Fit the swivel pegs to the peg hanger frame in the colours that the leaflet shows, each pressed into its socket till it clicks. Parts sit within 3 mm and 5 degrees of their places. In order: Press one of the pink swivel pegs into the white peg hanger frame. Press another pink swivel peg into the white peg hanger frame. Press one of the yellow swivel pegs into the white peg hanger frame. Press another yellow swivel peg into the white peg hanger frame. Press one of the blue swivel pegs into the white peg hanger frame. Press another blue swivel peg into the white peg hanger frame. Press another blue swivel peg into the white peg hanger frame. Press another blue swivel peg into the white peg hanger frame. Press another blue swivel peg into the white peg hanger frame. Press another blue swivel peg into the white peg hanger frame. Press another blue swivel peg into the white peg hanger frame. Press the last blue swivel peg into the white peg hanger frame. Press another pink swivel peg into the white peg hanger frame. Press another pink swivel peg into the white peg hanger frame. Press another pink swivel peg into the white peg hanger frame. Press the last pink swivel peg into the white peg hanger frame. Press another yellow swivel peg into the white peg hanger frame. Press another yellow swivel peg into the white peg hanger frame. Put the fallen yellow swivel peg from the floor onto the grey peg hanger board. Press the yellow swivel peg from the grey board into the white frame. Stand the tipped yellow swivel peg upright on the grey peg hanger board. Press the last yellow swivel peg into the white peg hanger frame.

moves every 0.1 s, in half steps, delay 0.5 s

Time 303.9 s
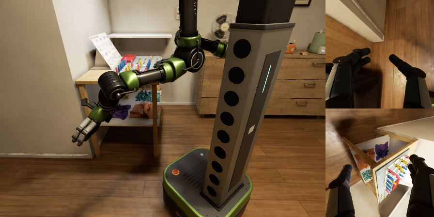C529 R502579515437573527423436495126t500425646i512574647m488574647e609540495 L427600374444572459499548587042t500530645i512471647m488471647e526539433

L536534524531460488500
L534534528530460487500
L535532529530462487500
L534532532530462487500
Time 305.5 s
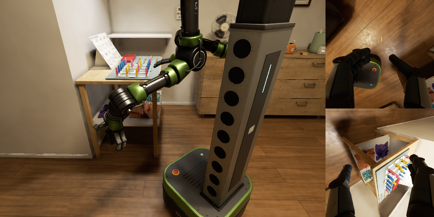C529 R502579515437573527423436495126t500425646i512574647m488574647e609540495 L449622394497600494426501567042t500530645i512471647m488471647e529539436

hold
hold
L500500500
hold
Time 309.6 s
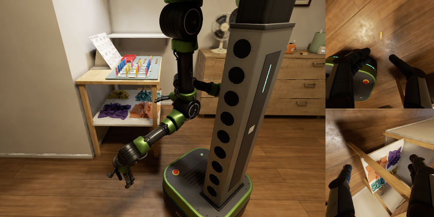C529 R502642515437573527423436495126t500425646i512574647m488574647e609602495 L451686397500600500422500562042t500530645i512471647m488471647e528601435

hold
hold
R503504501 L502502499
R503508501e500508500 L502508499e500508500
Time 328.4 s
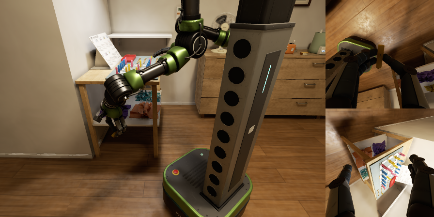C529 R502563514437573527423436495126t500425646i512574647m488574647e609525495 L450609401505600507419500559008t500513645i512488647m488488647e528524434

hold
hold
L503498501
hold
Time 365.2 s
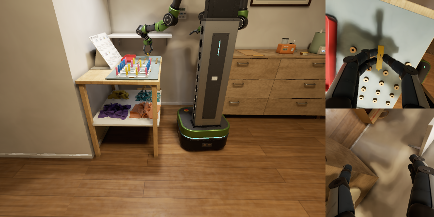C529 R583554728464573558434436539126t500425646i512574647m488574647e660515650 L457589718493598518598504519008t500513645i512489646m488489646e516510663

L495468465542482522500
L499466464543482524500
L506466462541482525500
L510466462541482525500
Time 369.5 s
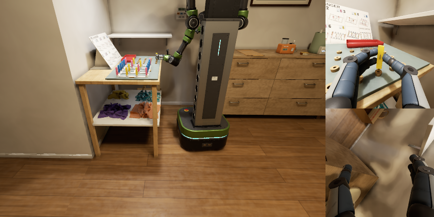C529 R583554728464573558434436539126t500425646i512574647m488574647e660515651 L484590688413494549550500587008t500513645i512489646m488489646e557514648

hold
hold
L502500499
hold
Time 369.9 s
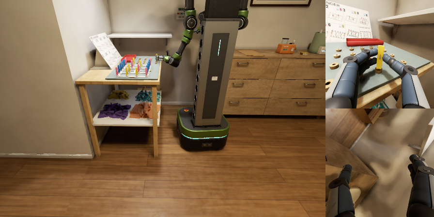C529 R583554728464573558434436539126t500425646i512574647m488574647e660515651 L484592688413494550550500587008t500513645i512489646m488489646e553515648

hold
Lt500494498i500506498m500506498
Lt500501500i500500501m500501500
Lt500501500i500498500m500499500
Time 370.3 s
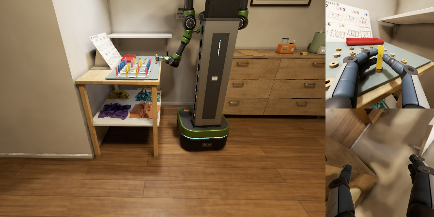C529 R583554728464573558434436539126t500425646i512574647m488574647e660515651 L484593688413494550550500587008t500513645i512489646m488489646e552515648

Lt500502500i500497500m500497500
Lt500503499i500496499m500496499
Lt500508500i500491500m500491500
Lt500508500i500491500m500491500
Lt500506501
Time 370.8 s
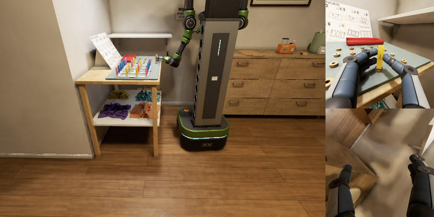C529 R583554728464573558434436539126t500425646i512574647m488574647e660515651 L485593688413494550550500587010t500515645i512488647m488488647e552515648

Lm500496500
hold
Li500499500
hold
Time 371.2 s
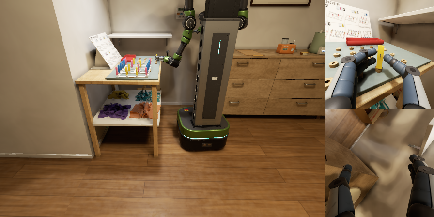C529 R583554728464573558434436539126t500425646i512574647m488574647e660515651 L485593688413494550550500587018t500519644i512483646m488484646e552515648

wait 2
L500496500
L500492500
L500480500
L501462497
L502444499
L498426501
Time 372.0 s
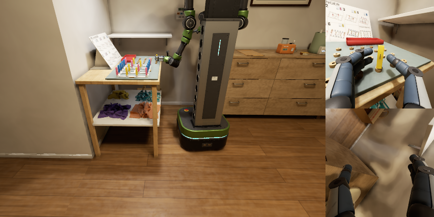C529 R583554728464573558434436539126t500425646i512574647m488574647e660515651 L484593688413494550550500587031t500525645i512476647m488476646e552515648

L479426505496506505500
L445440509486516512500
L419460512477524516500
L410476514471530518500
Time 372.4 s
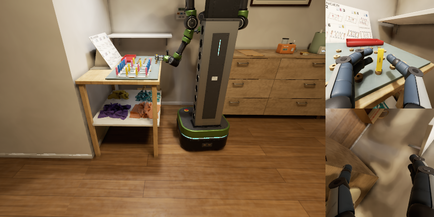C529 R583554728464573558434436539126t500425646i512574647m488574647e660515651 L484589688413494550550500587031t500525645i512476647m488476646e561514648

L415484515468532517500
L426486512465532517500
L437488511465532517500
L449492511465532517500
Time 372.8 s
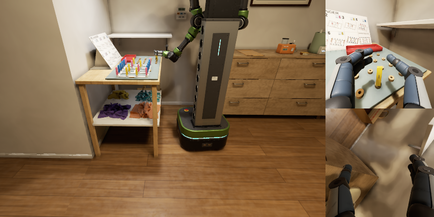C529 R583554728464573558434436539126t500425646i512574647m488574647e660515651 L481579689415494553553503585031t500525645i512476647m488476646e569512649

L456494511464530515500
L464498511464530515500
L468500510463530513500
L474502508463530513500
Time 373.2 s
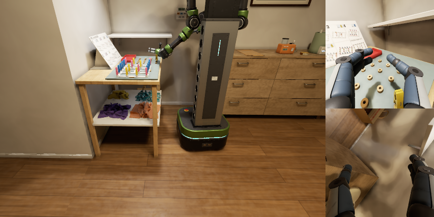C529 R583554728464573558434436539126t500425646i512574647m488574647e660515651 L467576692426496567565523573031t500525645i512476647m488476646e559514648

L480502509461530514500
L487504509461532514500
L490506507464532515500
L495508506463532513500
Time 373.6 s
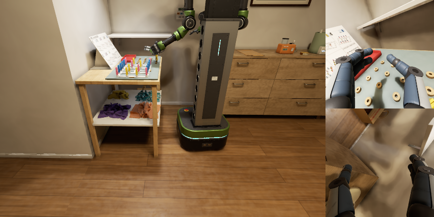C529 R583554728464573558434436539126t500425646i512574647m488574647e660515651 L460575694439505579573542554031t500525645i512476647m488476646e551515647

L499508506463530513500
L502508506463530513500
L506508505463530513500
L509508503466532514500
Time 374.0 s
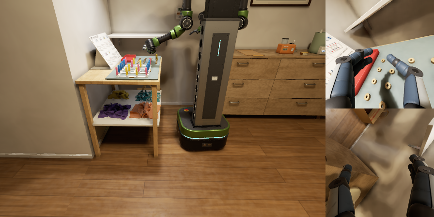C529 R583554728464573558434436539126t500425646i512574647m488574647e660515651 L456576696454520587576559526031t500525645i512476647m488476646e544515647

L511508502466532514500
L513508501465532512500
L517508500465534512500
L519508499465534512500
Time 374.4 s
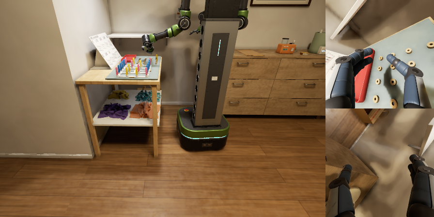C529 R583554728464573558434436539126t500425646i512574647m488574647e660515651 L456579697468536588574567500031t500525645i512476647m488476646e541515647

L520506498465534512500
L522504497466534514500
L524504496466534514500
L527502496466534514500
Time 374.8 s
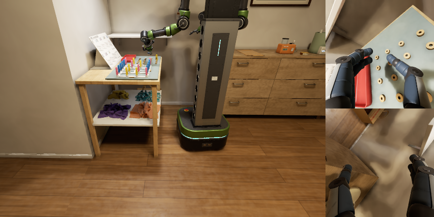C529 R583554728464573558434436539126t500425646i512574647m488574647e660515651 L458580698479549585567570476031t500525645i512476647m488476646e540515647

L528500495465534512500
L529498492466534511500
L530498491466534511500
L531496488467534513500
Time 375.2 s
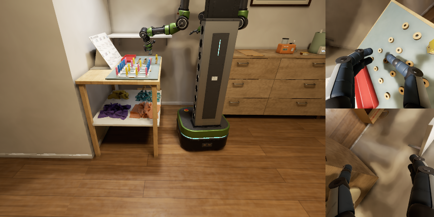C529 R583554728464573558434436539126t500425646i512574647m488574647e660515651 L461582698490564576555567451031t500525645i512476647m488476646e539515647

L531492488467534513500
L533490487467534513500
L533488487466534511500
L534486486465534512500
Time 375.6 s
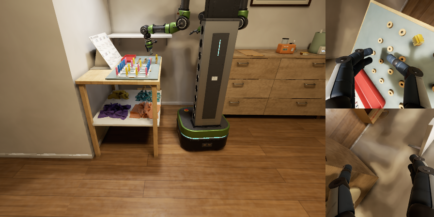C529 R583554728464573558434436539126t500425646i512574647m488574647e660515651 L465583697499578563539558429031t500525645i512476647m488476646e540515647

L535482483465534512500
L535480483467534513500
L535478481467534513500
L535476481467534513500
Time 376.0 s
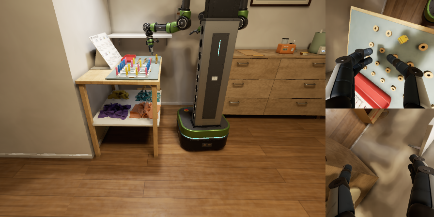C529 R583554728464573558434436539126t500425646i512574647m488574647e660515651 L471582694504589545517544412031t500525645i512476647m488476646e543515647

L529490482472528509500
L519516489483518507500
L510542493
L505554497
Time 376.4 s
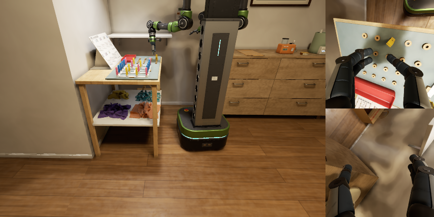C529 R583554728464573558434436539126t500425646i512574647m488574647e660515651 L476580692505596528499528404031t500525645i512476647m488476646e545515645

L502552499
L502542499500500500500
L502530499
L502518499
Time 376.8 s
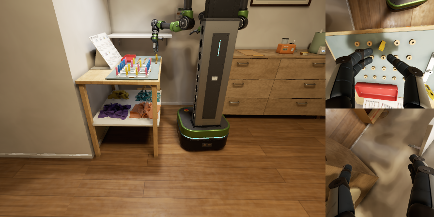C529 R583554728464573558434436539126t500425646i512574647m488574647e660515651 L481580689502599511481511402031t500525645i512476647m488476646e547515643

hold
L501502497
hold
hold
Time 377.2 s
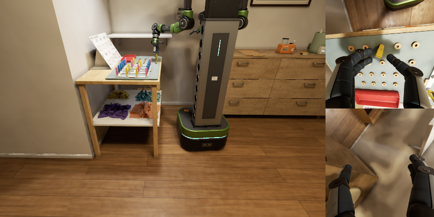C529 R583554728464573558434436539126t500425646i512574647m488574647e660515651 L481587689502599510481510402031t500525645i512476647m488476646e547515643

hold
hold
hold
L503498498
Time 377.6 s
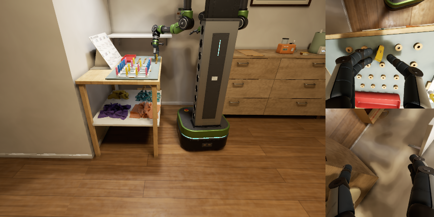C529 R583554728464573558434436539126t500425646i512574647m488574647e660515651 L481590689502599510481510402031t500525645i512476647m488476646e546515644

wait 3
L502498499500496500500t500496500i500504500m500504500
L503498501500492500500t500495500i500505500
L503498501500492500500t500495500i500505500m500504500
Lt500495500i500505500m500504500
Lt500495500i500505500m500504500
Lt500495500i500505500m500504500
Lt500495500i500505500m500504500
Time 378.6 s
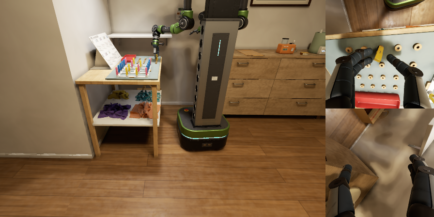C529 R583554728464573558434436539126t500425646i512574647m488574647e660515651 L481590688502599510482510402028t500523645i512478647m488478646e546515644

Lt500495500i500505500m500504500
L501496497t500495500i500505500m500504500
L501492497t500499500i500501500m500504500
L501480497m500505500
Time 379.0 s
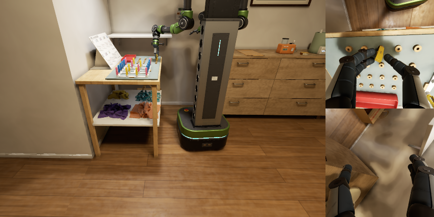C529 R583554728464573558434436539126t500425646i512574647m488574647e660515651 L481590689502599510484510402016t500516645i512484647m488482646e546515644

L498466494500502500500t500501499m500505500
L486444480500512500500m500505500
L474432462502522499500m500505500
L460440442501534497500t500498499i500503498m500501499
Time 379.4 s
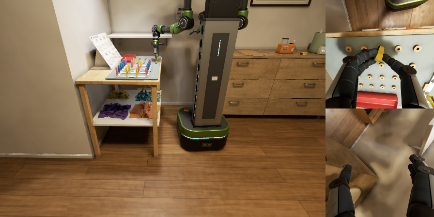C529 R583554728464573558434436539126t500425646i512574647m488574647e660515651 L481589689502599510485510402008t500512646i512487647m488486646e546515644

L453458428501542497500t500492497i500507497m500504497
L444478419499548498500t500487495i500511496m500508496
L442490416499550498500t500486494i500512496m500509496
L442496416499550498500i500513495m500507497
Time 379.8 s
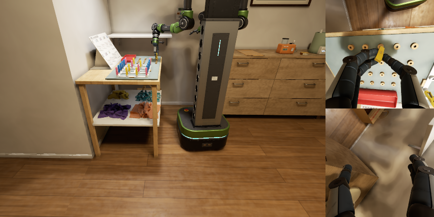C529 R583554728464573558434436539126t500425646i512574647m488574647e660515651 L480583687502599510481510402007t500513645i512487647m488492647e548515643

L442498416499550498500
L442500416500550500500
L442500416500552500500
L442500416500552500500
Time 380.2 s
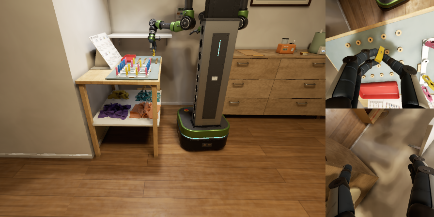C529 R583554728464573558434436539126t500425646i512574647m488574647e660515651 L473577678506599510462512408002t500511644i512488646m488495645e550515642

L442502416500550500500
L444512419500548500500
L450524428499542498500
L464530447500532500500
